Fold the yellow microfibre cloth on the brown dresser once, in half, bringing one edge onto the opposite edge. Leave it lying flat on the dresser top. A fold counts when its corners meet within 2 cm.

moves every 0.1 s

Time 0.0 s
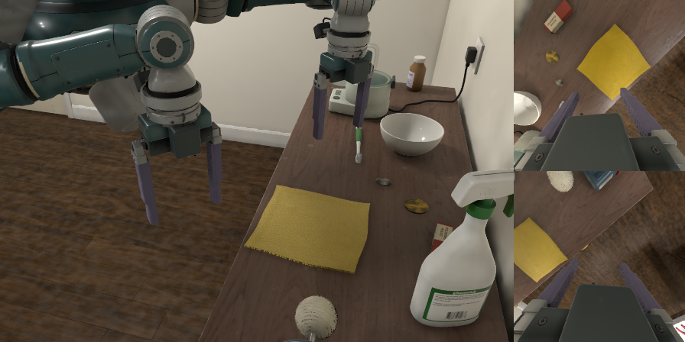C533 R478596370500600500413500451080e424545365 L540598429500600500413500451080e537546484

R500500500500500500460 L500500500500500500460
R503503505499497499460 L500503495500498500460
R507508512499493498460 L501507487500495500460
R513515522498487497460 L502514477500491500500
R517520531497482495461 L503519467500487500460
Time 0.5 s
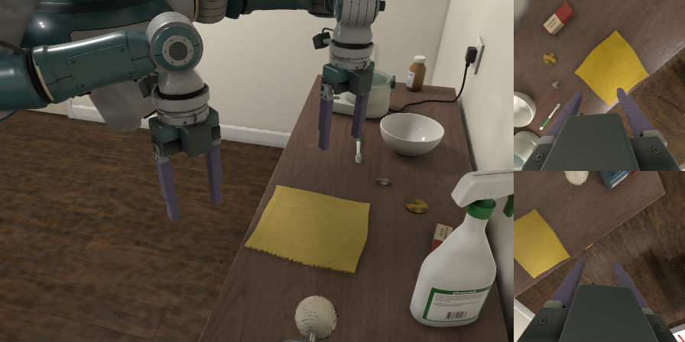C533 R482600376503600498419502441051e425547366 L541602423500600500417500444063e538549479

R520526538496479494500 L503524460500484500460
R521529541496477493500 L503528456499482499468
R522533542496475493500 L503531456499481499500
R521535541496474492500 L503533459499481499500
R520537537496474492500 L503535462499481499500
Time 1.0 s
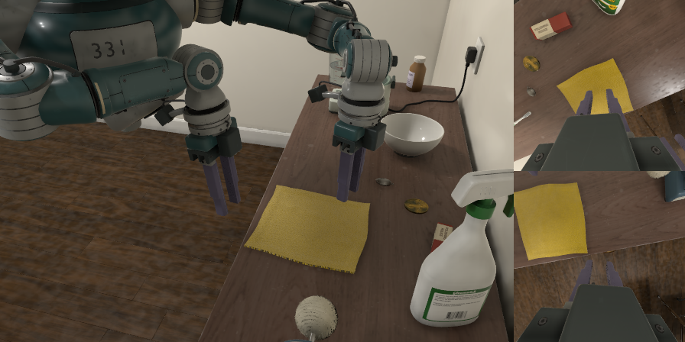C533 R492616396517598495451504413026e433555373 L542616402499600501439500421026e538559459

R520539532495473492500 L503538466499480499500
R518538525495475493500 L502538473499481500500
R515535517496478493500 L501534483499484499500
R512529509497483494500 L501528490499487499500
R509522504498486496500e501506504 L501522495499490499500
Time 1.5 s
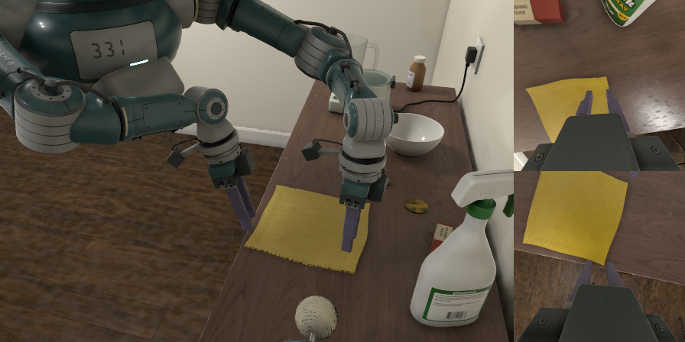C533 R500633406529596497487500401026e436564380 L543633392500600500463500407026e532567446

R506513500499492498500e502499502 L501513498499494500500
L501506499
R500501499500499499500
hold
R500500500
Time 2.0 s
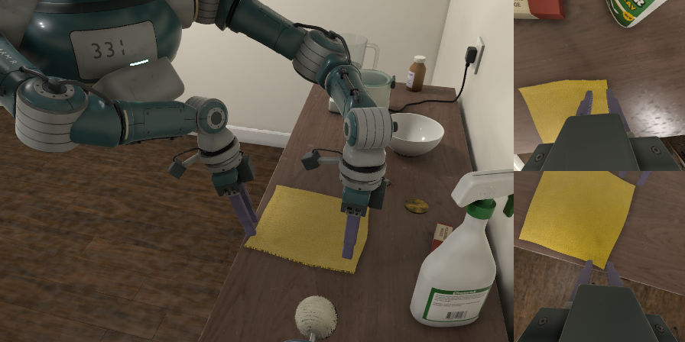C533 R501635406531595498493500400026e437564380 L543636391500600500466499406026e531569446

R501502500 L500502500
R502508499500501500500 L500508500501499499500
R504514498 L500515499
R504515499 L500516499
R504512500 L501513500
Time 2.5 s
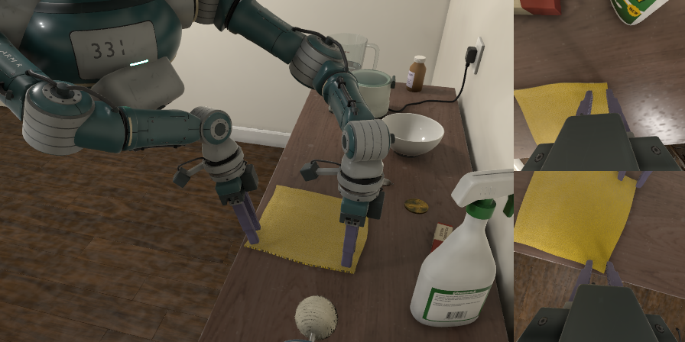C533 R502641406531595498492500400026e437566382 L543641391500600501467501406026e530570444

R502508500 L500508500
R502505500 L500506500
R501503500 L500504500
R501503500 L501504500
R501503499 L500504500
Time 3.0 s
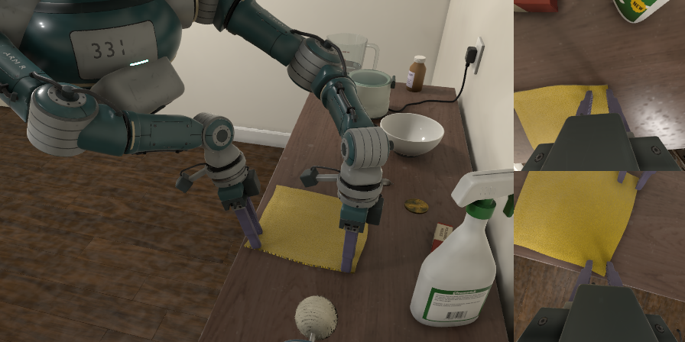C533 R503643406531595497492500400026e438568384 L543644391500600501467501406026e529572443

R501503500500500500495 L500504500500500500495
R501503500 L500503500
R501503500500500500494 L500503500500500500494
R500503500 L500503501
hold
hold
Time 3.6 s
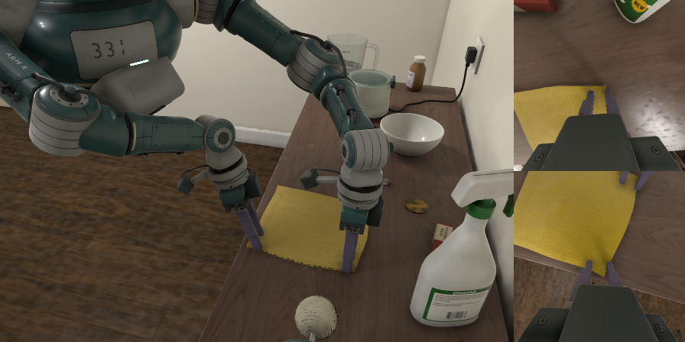C533 R504644406531595498492500400026e438568384 L543644391501600500467501406020e529572443

hold
hold
hold
hold
R499503501500500501495 L499502501500500500496
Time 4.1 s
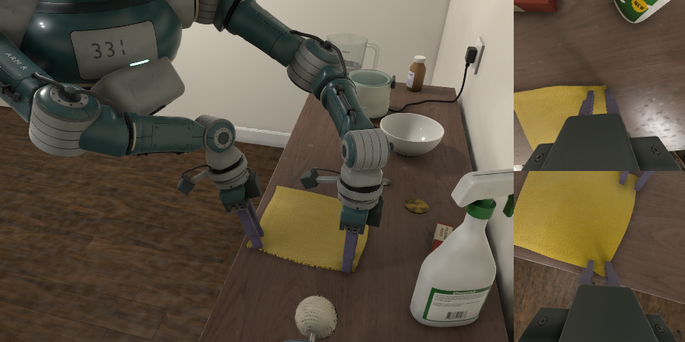C533 R504644406531595498492500400020e438568384 L543644391500600500467500406020e529572443

L500503502
R499502502500500500495 L500503503500500500490
R499502503 L500502504500500500490
R499503504500500500494 L500503504500500500492
R499503505500500501494 L500503504500500500495
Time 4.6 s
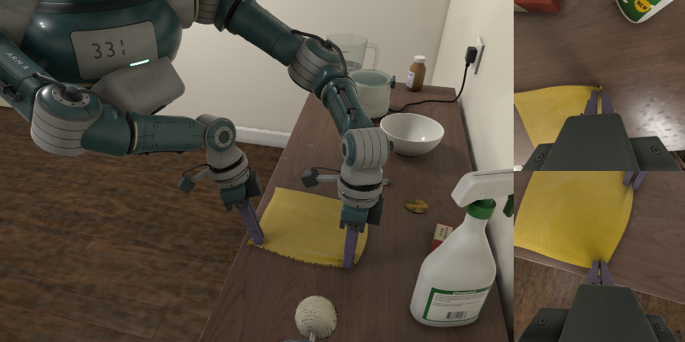C533 R504644407531595497492500400003e438568385 L544644392501600500467500406005e529572444

R499503505 L501503505
R499503506 L501503505
R499503506 L501503506
hold
R498503504501500500500 L500503504501500500490
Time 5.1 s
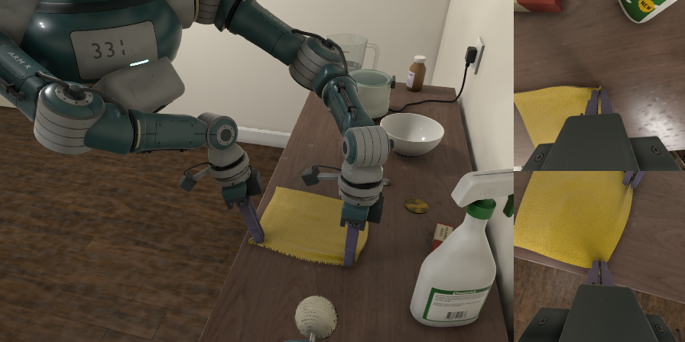C533 R504644407531595497492499400003e439568386 L544644393501600500467500406004e530572446

hold
R498503504
hold
R498498504502500500500 L500498504
R499491505504500499500 L500491506
R500482507508499498500 L502482508
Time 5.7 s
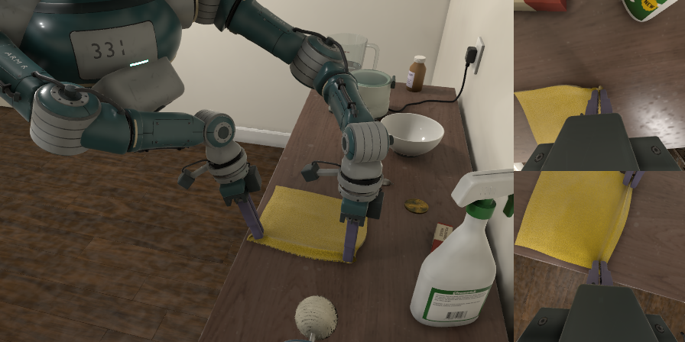C533 R504641409532595500492503400003e438568385 L544642395501600500467501406004e530571447

R502474509511498496500 L504473509500500501500
R505473515513498495500 L506472515
R506477522515497494500 L508476523
R508485528516497493500 L510485530
R508493531516497493500 L511494534
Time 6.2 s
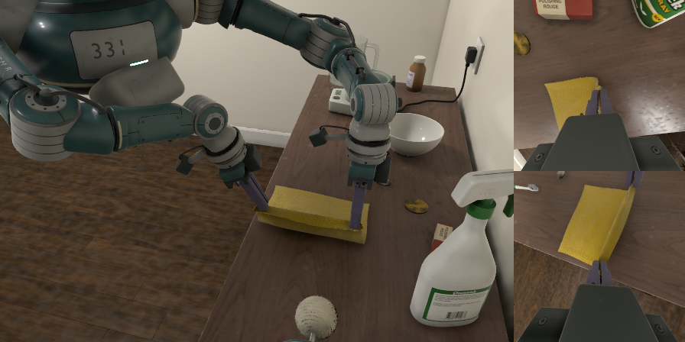C533 R507630419541588524498527404003e434566379 L547631405500600500467500406004e535566457

R509501532514498494500 L511503535
R508506530512498495500 L511509533
R507508527511498495500 L510512529
R506509522509499496500 L508512524
R504507515 L506508515
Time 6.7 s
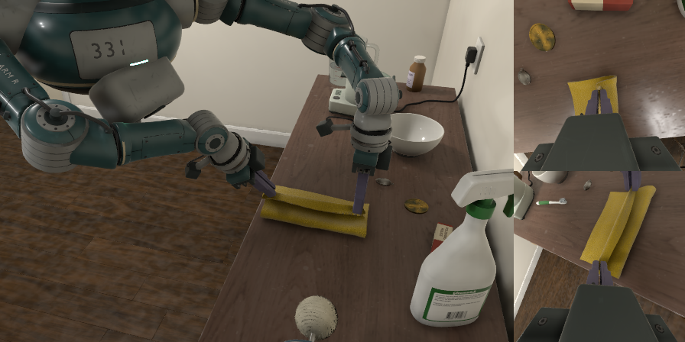C533 R511633432547578541504545411003e434574383 L552636419499600500467500406004e537563470

R501504508502499499500 L503504507
hold
hold
hold
R501502504502500499500 L503502504
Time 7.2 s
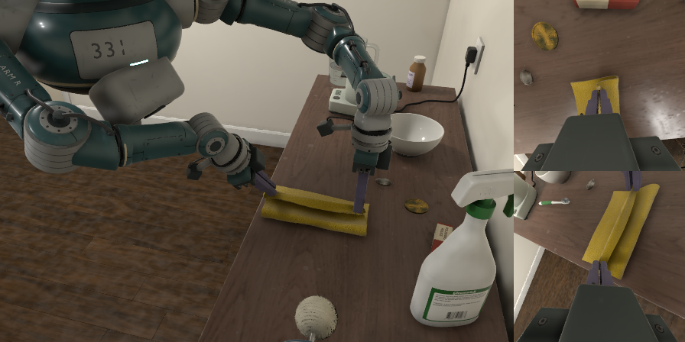C533 R511634433547577542505545411003e434575384 L552636420499600501467500406004e537563471

R503504507503500499500 L504505508
R503506510504500498500 L505507512500500499500
R503506511505499498500 L505508513
R503505510504499498500 L504507511
R503504508503499499523 L504506508499500499522
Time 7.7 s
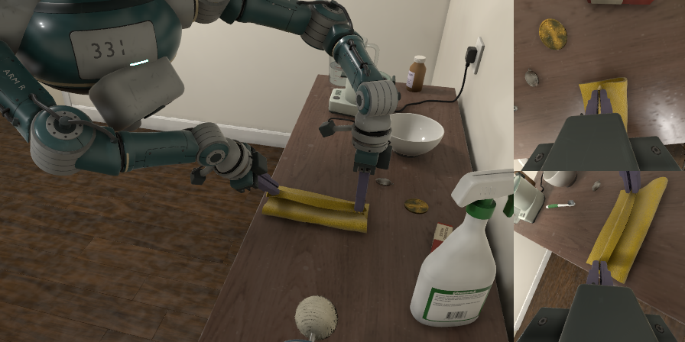C533 R513636438550573547507551414003e434578388 L554640426500600500467500406004e536562475

R501503505 L503503504
R500501502501500500500 L501501502500501500500
hold
hold
hold
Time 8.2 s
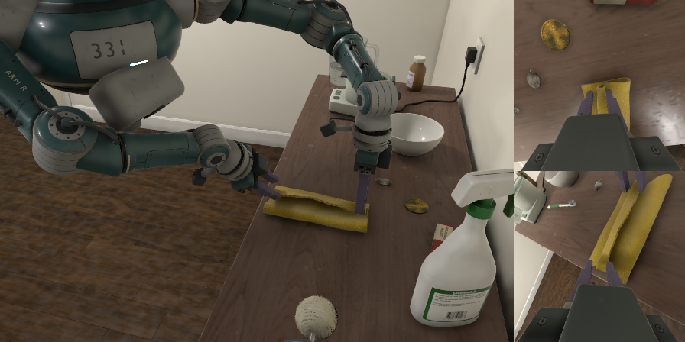C533 R513637438550572548507552415026e434579389 L555640426500600500466500406023e536562476

hold
hold
hold
hold
R500496502503500499504 L500497502500499500504
R501491504505500498508 L500493504500499500508
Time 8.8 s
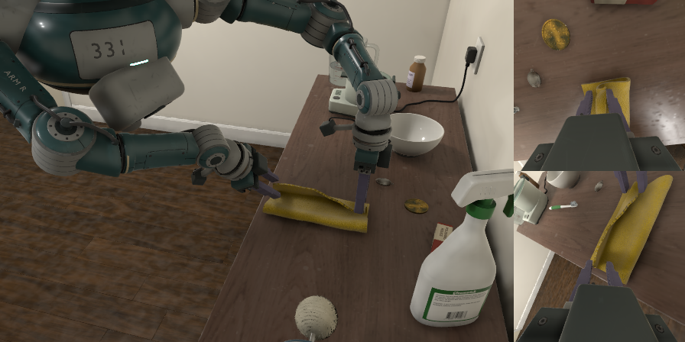C533 R513636439550570550507554416027e434579388 L555639427501600500467500406028e536562476

R502484506507500497500 L501486506
R502479505507499497513 L502480505500500501513
R500474500 L503474502
R499471494502500500537 L503470498500500500537
R502469491 L504469493
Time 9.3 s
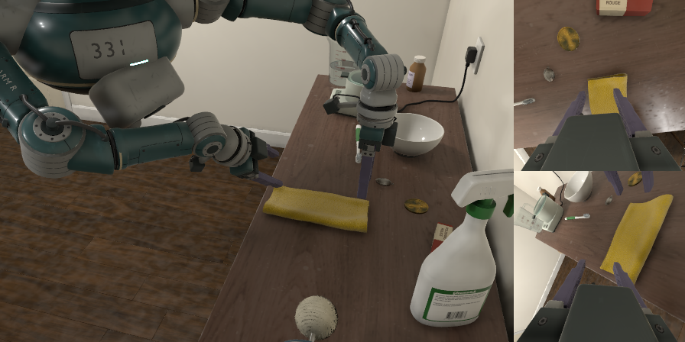C533 R513625439552565555509560421054e432577384 L556629428500600500467500406054e537557479

R505472489500500500500 L506472489
R509477489 L508478486
R511483490 L507484485
R508491494 L505492490
L502497496
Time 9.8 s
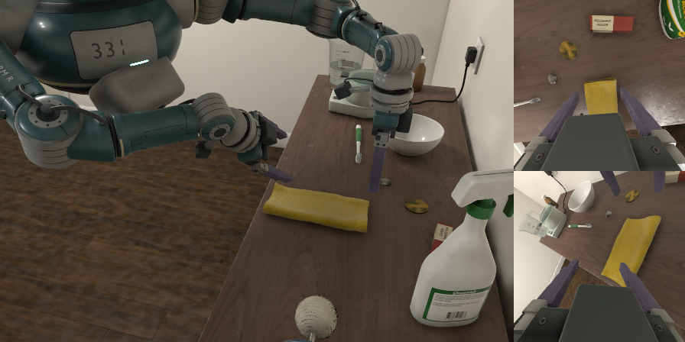C533 R517615434552565555509560421080e434571382 L559619422500600500467500406080e538557474

hold
R500500500
hold
hold
hold
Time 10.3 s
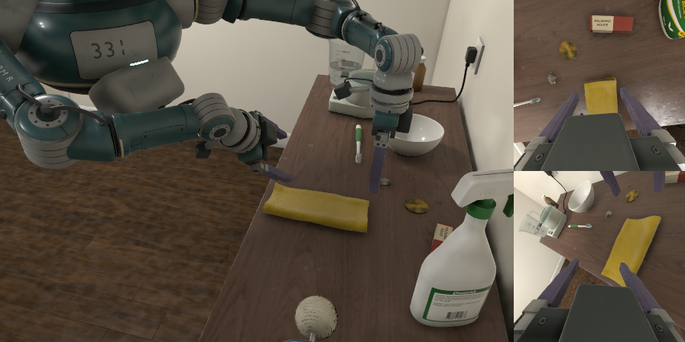C533 R517615434552565555509560421080e434571382 L559619422500600500467500406080e538557474

hold
hold
hold
hold
hold
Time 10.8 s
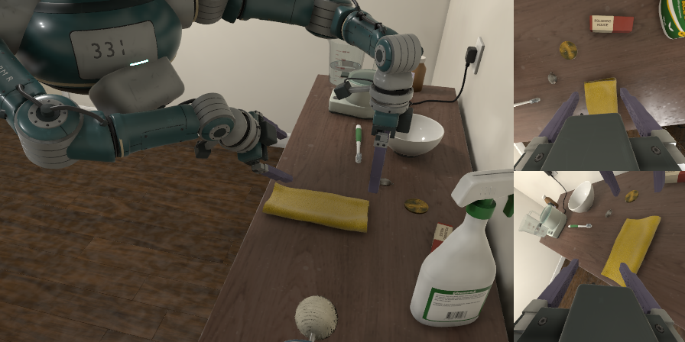C533 R517615434552565555509560421080e434571382 L559619422500600500467500406080e538557474

done
